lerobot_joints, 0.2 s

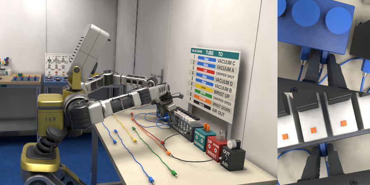R joints 102 -12 -104 41 -88 75 -127, 609 67 56, 38 0 -92, 0 -100 0, 15. L joints 106 40 -106 76 -89 70 -144, 609 252 56, 37 0 -93, 0 -100 0, 15. Torso joints 239. Base. Camera -87 -1348 521, 31 93 -19, 95 -31 6
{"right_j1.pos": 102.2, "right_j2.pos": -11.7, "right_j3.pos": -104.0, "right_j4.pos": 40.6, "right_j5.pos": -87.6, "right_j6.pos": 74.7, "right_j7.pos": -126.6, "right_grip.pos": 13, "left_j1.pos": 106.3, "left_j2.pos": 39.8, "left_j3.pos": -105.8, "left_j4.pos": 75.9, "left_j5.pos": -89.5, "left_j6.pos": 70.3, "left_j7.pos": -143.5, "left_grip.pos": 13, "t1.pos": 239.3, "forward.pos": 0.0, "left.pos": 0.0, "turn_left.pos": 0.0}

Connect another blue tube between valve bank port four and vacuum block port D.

{"right_j1.pos": 102.3, "right_j2.pos": -11.3, "right_j3.pos": -103.8, "right_j4.pos": 41.1, "right_j5.pos": -87.3, "right_j6.pos": 74.8, "right_j7.pos": -126.5, "right_grip.pos": 27, "left_j1.pos": 106.5, "left_j2.pos": 40.0, "left_j3.pos": -105.8, "left_j4.pos": 76.4, "left_j5.pos": -89.5, "left_j6.pos": 70.5, "left_j7.pos": -143.3, "left_grip.pos": 22, "t1.pos": 239.3, "forward.pos": -0.2, "left.pos": 0.0, "turn_left.pos": 0.0}
